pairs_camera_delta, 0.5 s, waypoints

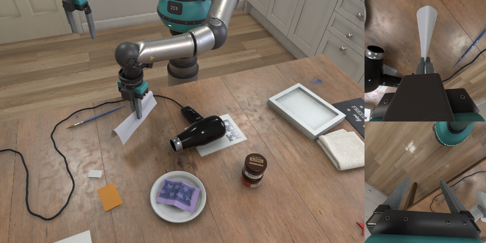R -369 -334 1038, -1 67 74, 89 34 -29, 80. L -146 -23 905, -1 67 74, -90 -32 28, 3. Camera 744, 1 -67 -74

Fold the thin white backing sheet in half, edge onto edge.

R: position x=+0 y=+0 z=+0 | L: position x=+0 y=+0 z=+0 rotation rx=+0.1 ry=+0.1 rz=+0.0 grip=-3
